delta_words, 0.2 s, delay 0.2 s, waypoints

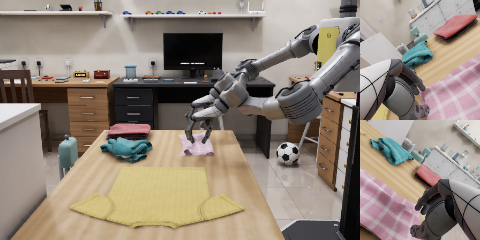R 80 404 1582, -14 99 -1, -99 -14 -3, 31, tips 15 27 134, 25 74 135, 7 74 135, -11 75 131. L 71 404 1342, -14 99 0, 99 14 3, 28, tips 15 -28 134, 25 -72 135, 6 -73 135, -11 -73 131. Base. Camera 1222, 0 24 97, 100 0 0

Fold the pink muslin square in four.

R right 29 up 11 away 7 tipright 3 open 9t499494500i500505500m500505500r500505500 L right 39 up 12 away 2 tipright 3 open 11t498507500i500492500m500492500r500492500 B500499500
